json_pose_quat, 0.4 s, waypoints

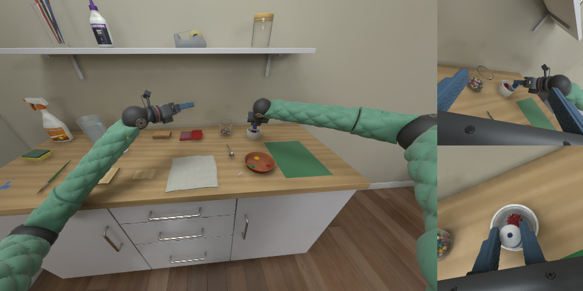R 946 -305 1017, 68 -15 -72, -21 -98 0, 27. L 808 92 1177, 66 -75 -7, -65 -62 44, 110. Camera 153 -9 1406, 82 -7 -56, -9 -100 0
{"right": {"position": [0.946, -0.305, 1.017], "rotation": [0.042, 0.921, -0.099, 0.373], "gripper": 0.027}, "left": {"position": [0.808, 0.092, 1.177], "rotation": [0.412, 0.719, -0.141, 0.542], "gripper": 0.110}}

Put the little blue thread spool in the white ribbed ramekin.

{"right": {"position": [0.949, -0.304, 1.012], "rotation": [0.039, 0.922, -0.098, 0.373], "gripper": 0.019}, "left": {"rotation": [0.412, 0.718, -0.141, 0.543]}}
